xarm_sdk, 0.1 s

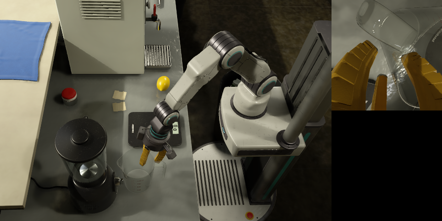R 481 246 96, 22 13 -97, 64 73 24, 42. Camera 515 879 1223, -8 -60 -80, -100 5 6
arm.set_servo_cartesian([481.2, 246.2, 95.7, 166.0, 4.5, 137.3])
arm.set_gripper_position(351)

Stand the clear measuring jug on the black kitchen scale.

arm.set_servo_cartesian([481.7, 246.3, 95.9, 165.7, 4.5, 137.2])
arm.set_gripper_position(342)
